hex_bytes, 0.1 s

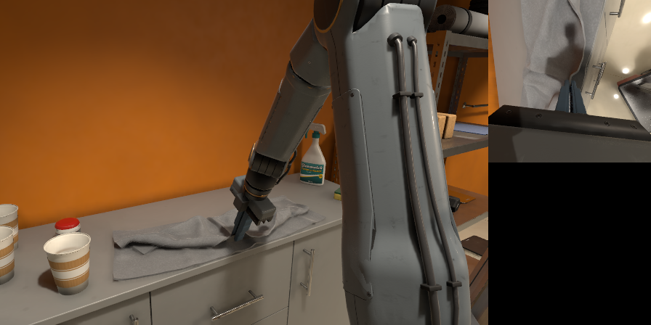R -3 445 809, -24 90 35, 54 43 -72, 4. Camera 1349, 1 28 96, 100 -3 0

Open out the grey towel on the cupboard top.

7ED83681F800800800C45
